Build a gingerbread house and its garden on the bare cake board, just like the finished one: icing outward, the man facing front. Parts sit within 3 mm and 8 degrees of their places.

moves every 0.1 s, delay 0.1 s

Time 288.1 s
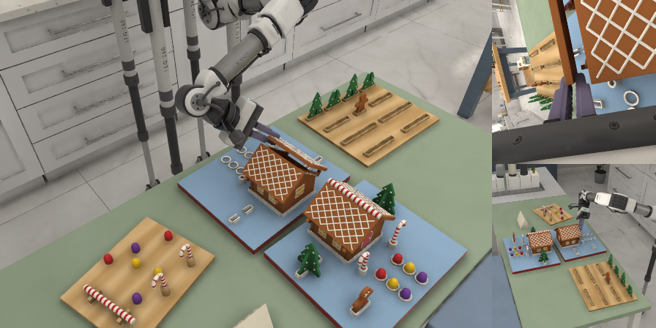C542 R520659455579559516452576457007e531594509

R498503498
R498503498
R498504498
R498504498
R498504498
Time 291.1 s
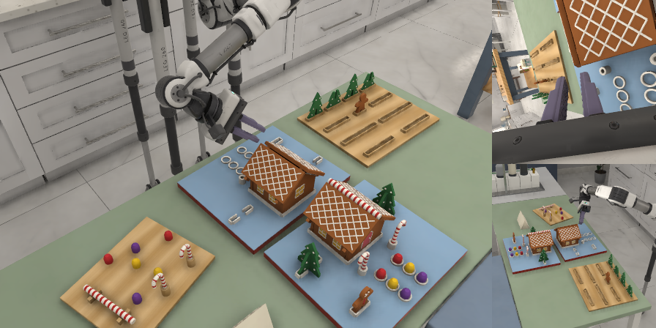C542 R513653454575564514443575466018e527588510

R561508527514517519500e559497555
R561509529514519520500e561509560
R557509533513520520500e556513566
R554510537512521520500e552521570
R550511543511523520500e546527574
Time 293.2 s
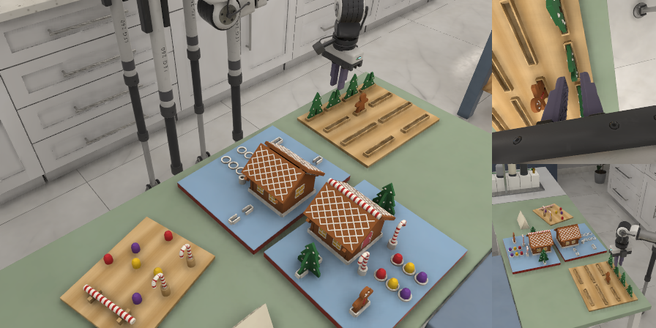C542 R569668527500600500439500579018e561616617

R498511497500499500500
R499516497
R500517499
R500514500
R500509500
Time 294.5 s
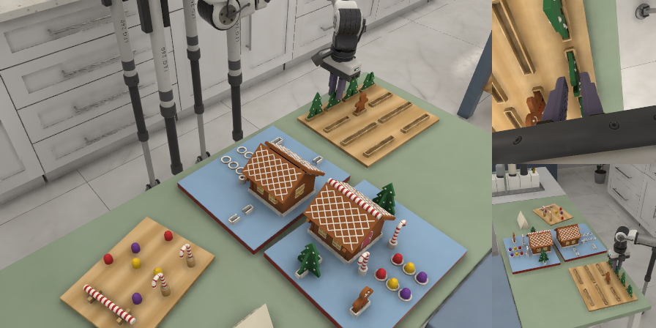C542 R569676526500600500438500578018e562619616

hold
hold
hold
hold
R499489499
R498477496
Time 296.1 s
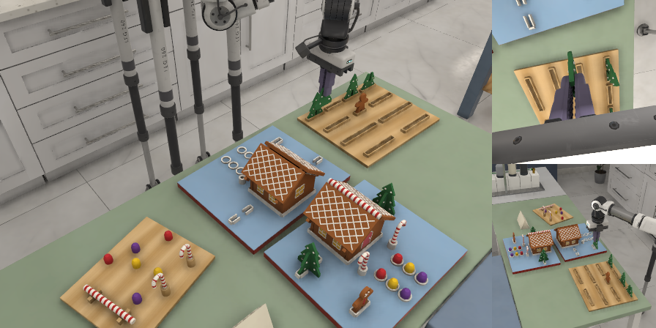C542 R550647483500600501436499577005e567600568

R467492441499499500500
R465490444
R463490446500499499500
R461490446500499499500
R457490447499499500500
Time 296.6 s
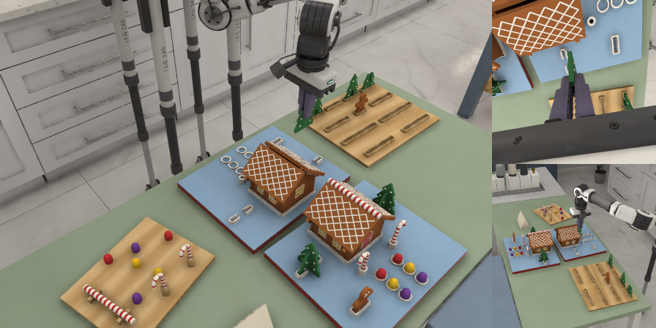C542 R532643454500600501435499576005e556597537

R454489449499499500500
R454494451499499500500
R454501451
R458519455499499500500
R464536461
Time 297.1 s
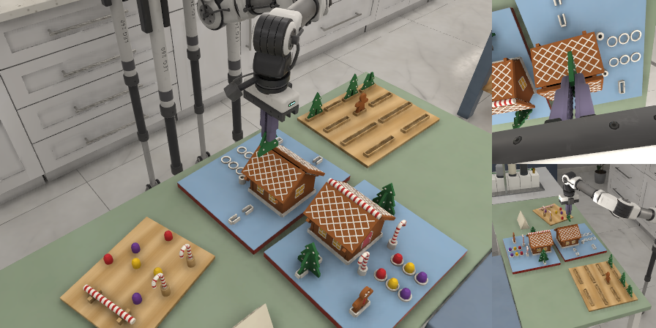C542 R509640429500600501434499575005e536598511

R475552471499499499500
R484559480
R492553488
R497541494
R499525498
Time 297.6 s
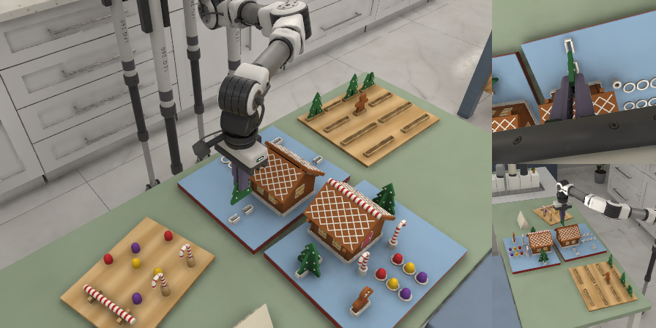C542 R498664417501600500433500574005e529611502

R500514499
hold
R500502500
hold
hold
hold
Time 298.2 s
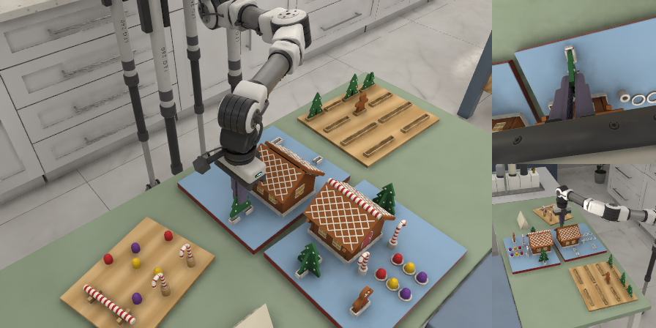C542 R498670417501600500433501574005e530613502

R500502500
R500504500500500501500
R500506500
R501506500
R501506500
R501506500
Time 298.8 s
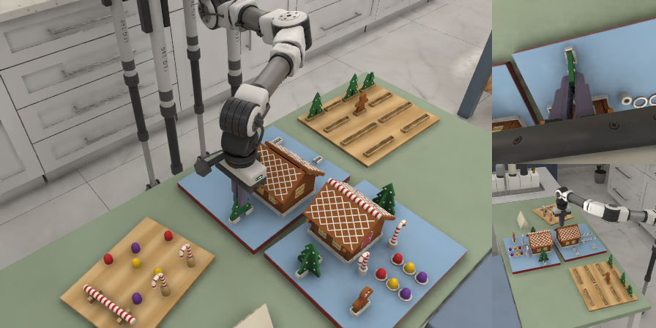C542 R498672417500600500433500574005e530614502

R501506500
R500506500
hold
hold
R500502500501500500515
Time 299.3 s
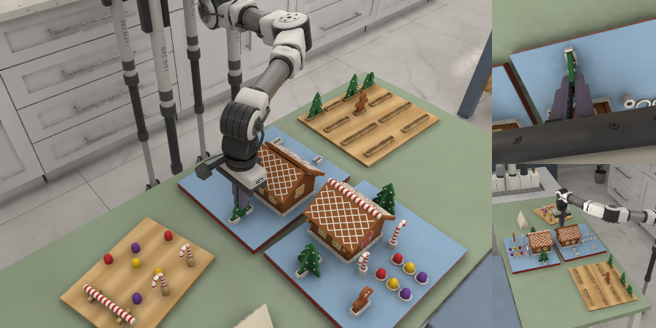C542 R499674417500600500433500574005e530615502

hold
hold
hold
hold
hold
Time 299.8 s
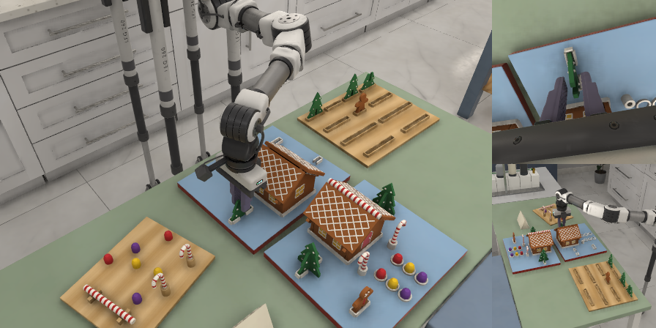C542 R499675417500600501433500574020e530615501

hold
hold
R500489500
R502477501
R506462505
R513454512
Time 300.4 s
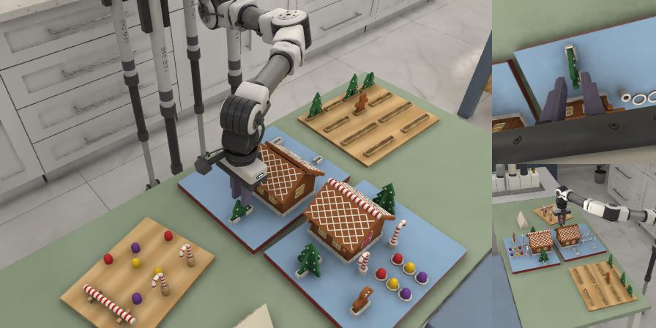C542 R500666417500600501433500574020e530611502

R522454525
R530463539
R536477548
R538487552500501500500
R540496554
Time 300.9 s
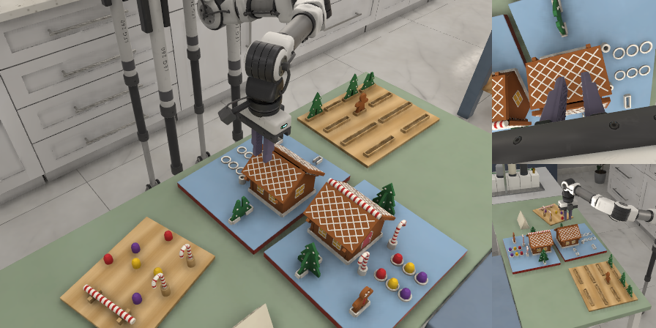C542 R514650436500600500433501574020e547601521

R541500555
R540504555501501501500
R539505554
R539505554
R541504555501501500500
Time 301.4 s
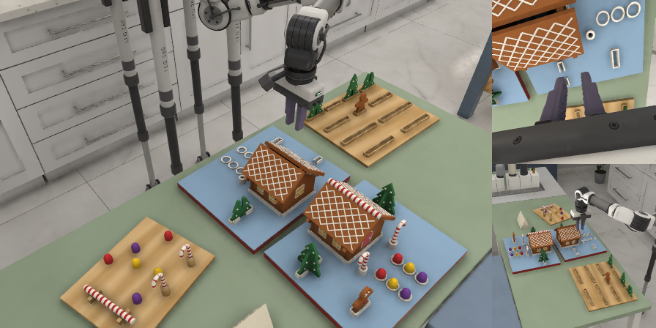C542 R535651464500600499434500575020e563600550

R542505555
R542506554
R542507553
R542507552501501500500
R541505553
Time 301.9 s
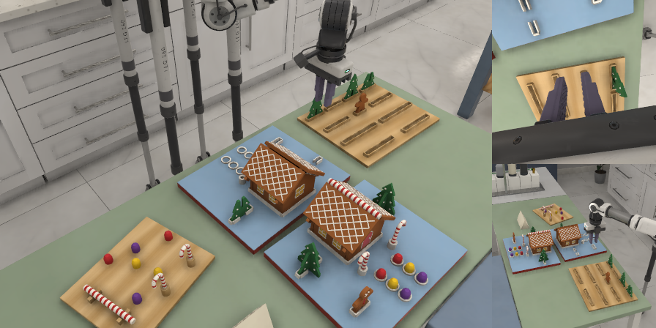C542 R556654491500600500435500576020e568603580

R540504554
R539505554500501500500
R538507553
R538508552
R539507552501501500500
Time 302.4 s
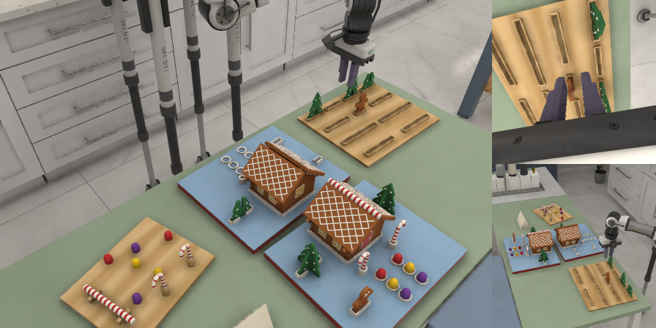C542 R576657518500600499436500577020e564609607

R539508552
R538510552
R538513549500501499500
R536515546
R529517535
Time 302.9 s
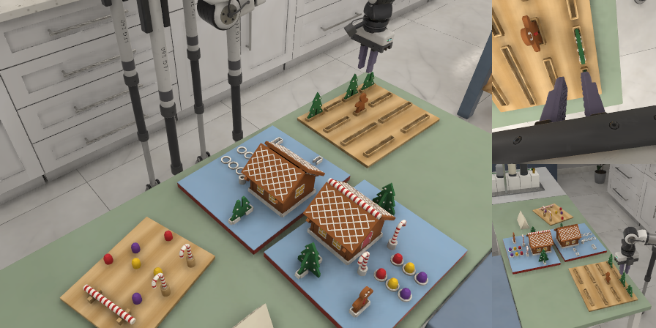C542 R595662544500600500438500578020e557615625

R519516524
R509512512
R503508505
hold
hold
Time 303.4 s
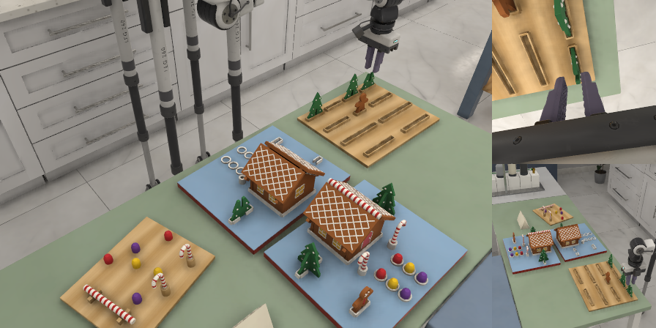C542 R600668550500600500438500578020e555618628

hold
R500505501
R500511503
R500517503
R500518502
R500514501
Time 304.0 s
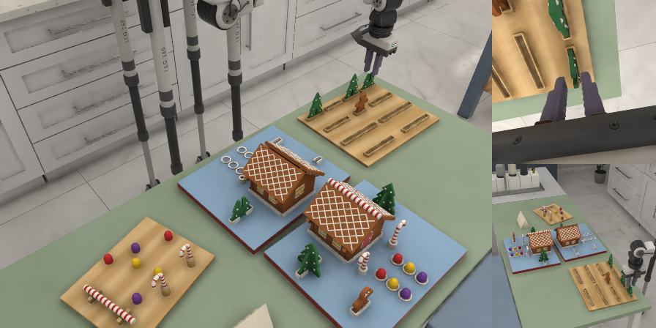C542 R600673551501600500438500578020e555621629

R500509501
R500504501
hold
hold
hold
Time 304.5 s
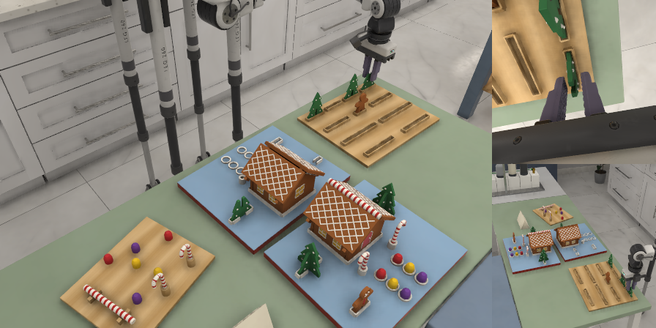C542 R600676552500600500438500578020e555622629

R500500500500500500480
hold
hold
hold
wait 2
R500500500
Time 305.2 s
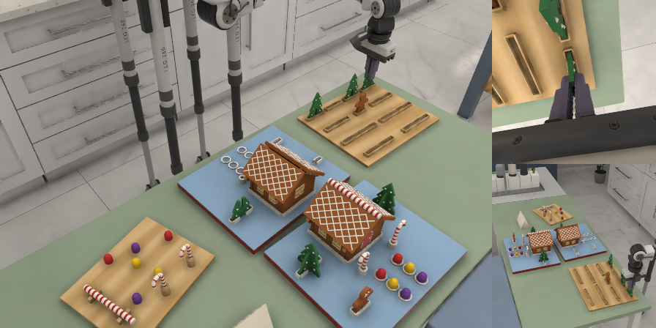C542 R600676552501600500438500578005e555622629

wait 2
R500490500
R500477500
R498459497
R493449491
R486448478
R479457467
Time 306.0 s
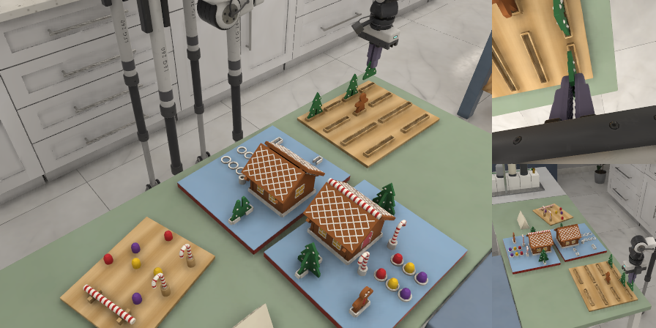C542 R598659549501600500438501578005e555612626

R473475455501499501500
R470493447
R469506443500499500500
R469512444499499500500
R469514445499499500500
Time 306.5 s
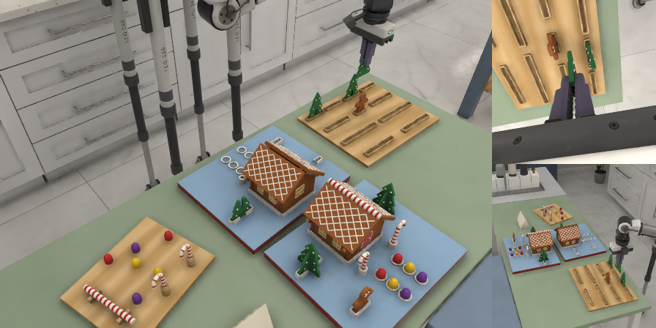C542 R586651527500600501437499578005e561606613

R469515446499499500500
R468514445500499500500
R467513445500498500500
R467513444
R467513443499499500500
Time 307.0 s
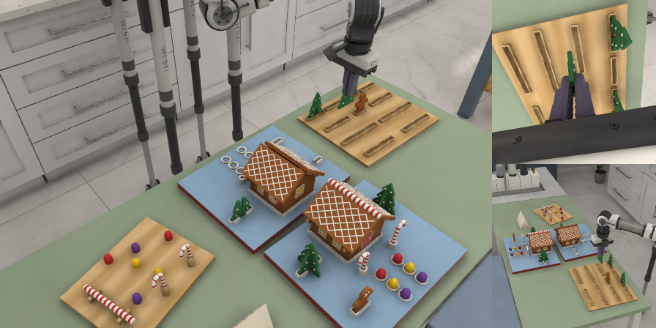C542 R568659497500600501435499576005e569606583

R467512444499499500500
R467511445
R467513447499499500500
R468515449
R475514459
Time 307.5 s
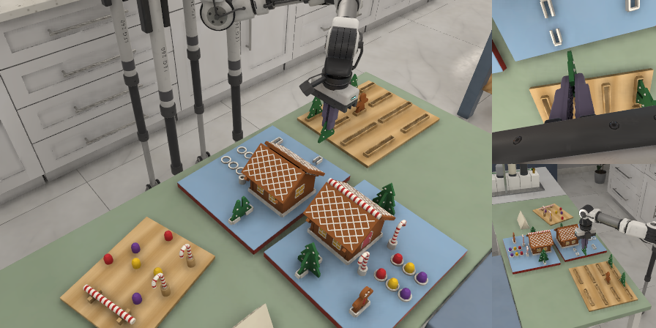C542 R551665469500600501433500575005e567609554

R484512471500499500500
R493509486
R498507496
hold
hold
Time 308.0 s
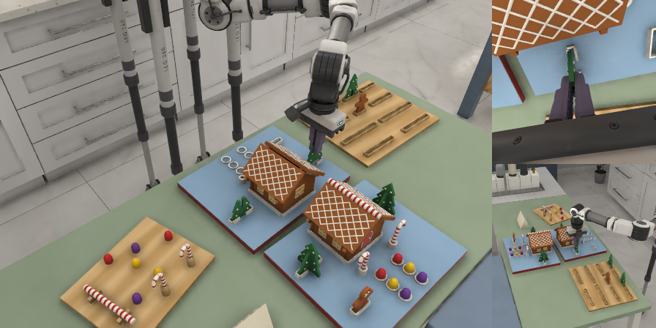C542 R545670459500600501433499574005e565611546

R500500500
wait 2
R499501501
R498503501499500499500
R499504501
R500504500
R500504500
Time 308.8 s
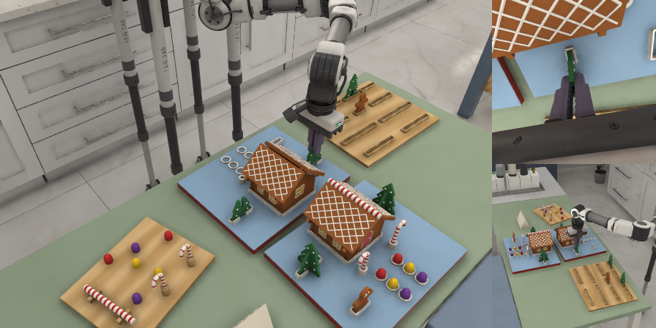C542 R545671459501600500433501574005e565611547

R500504500
R500504500
R500503500
R500502500
hold
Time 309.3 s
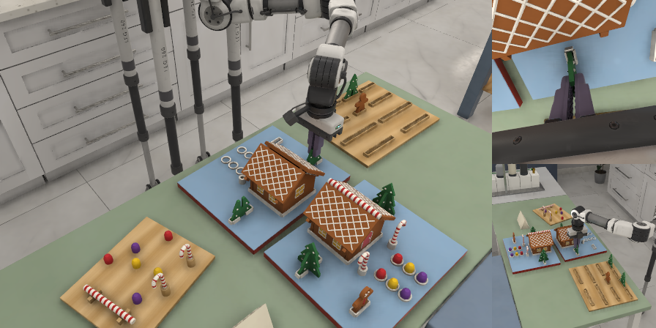C542 R545673459501600500433501574005e565612547

hold
hold
R500500500500500500515
hold
hold
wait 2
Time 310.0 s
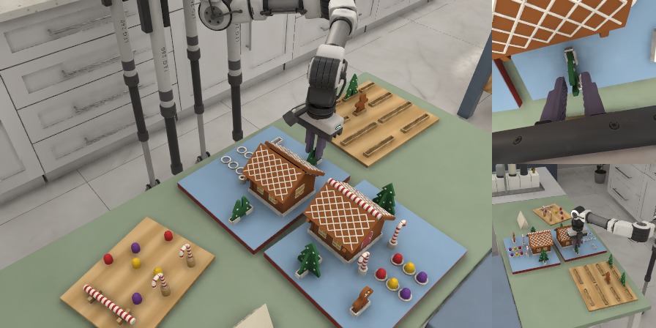C542 R545674459501600500433501574020e565612547

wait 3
R499491501
R499480504
R503467511
R509463522
R520472537500501501500
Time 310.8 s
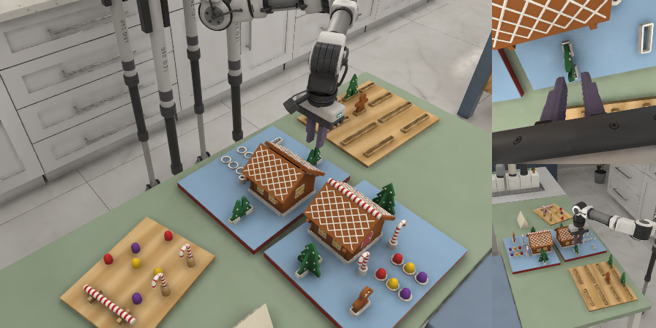C542 R546662463501600499433501574020e566606552

R528488551501502501500
R530498558
R528500559500501500500
R528500559500501500500
R529499560501502500500
